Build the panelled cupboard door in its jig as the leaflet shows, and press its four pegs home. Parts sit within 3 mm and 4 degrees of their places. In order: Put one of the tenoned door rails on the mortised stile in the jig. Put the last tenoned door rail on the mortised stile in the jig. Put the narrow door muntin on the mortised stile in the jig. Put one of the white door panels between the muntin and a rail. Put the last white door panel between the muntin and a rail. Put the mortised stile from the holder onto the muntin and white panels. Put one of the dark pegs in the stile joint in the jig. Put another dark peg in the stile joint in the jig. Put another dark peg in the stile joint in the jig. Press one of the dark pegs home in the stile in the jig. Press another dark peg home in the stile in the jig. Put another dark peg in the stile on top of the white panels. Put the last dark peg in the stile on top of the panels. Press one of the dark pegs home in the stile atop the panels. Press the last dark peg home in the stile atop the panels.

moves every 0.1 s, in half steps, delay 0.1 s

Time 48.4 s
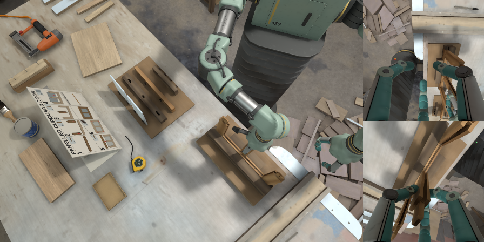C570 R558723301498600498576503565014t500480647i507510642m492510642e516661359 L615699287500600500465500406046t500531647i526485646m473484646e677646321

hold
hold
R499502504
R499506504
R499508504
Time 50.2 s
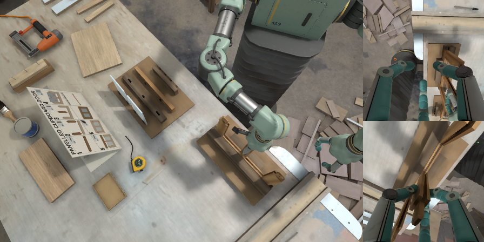C570 R558725301497600498576504565014t500479647i507510642m492509642e517662359 L615699287500600500465500406046t500531647i526485646m473484646e677646321

R499506504
R498508506
R498510506
R499510504
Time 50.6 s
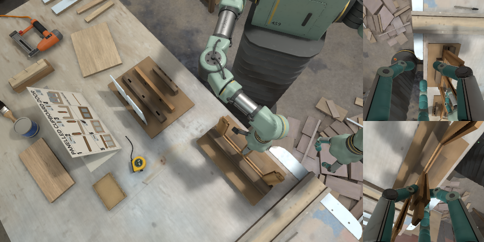C570 R558726302497600498576504564014t500479647i507510642m492509642e517663359 L615699287500600500465500406046t500531647i526485646m473484646e677646321

R499512504t500522489i499485496
R499512502
R499512504
R501510504
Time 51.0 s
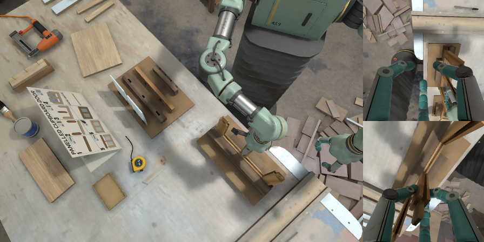C570 R558729301497600498576504564014t500479647i507510642m492509642e517665359 L615699287500600500465500406046t500531647i526485646m473484646e677646321

R501510504
R499510504
R499510502m500487497
R499510504
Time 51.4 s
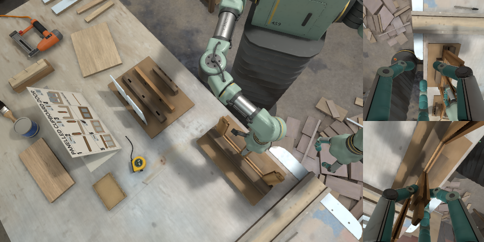C570 R558731301497600498576504564014t500479647i507509642m492509642e517666359 L615699287500600500465500406046t500531647i526485646m473484646e677646321

R499508504
hold
hold
L497498501
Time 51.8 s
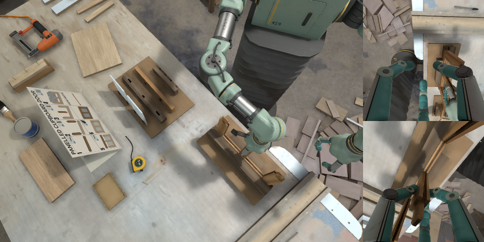C570 R558732301497600497576504565014t500479647i507509642m492509642e517667359 L615699287500600500465500406046t500531647i526485646m473484646e677646321

hold
R499498504
hold
R499498504
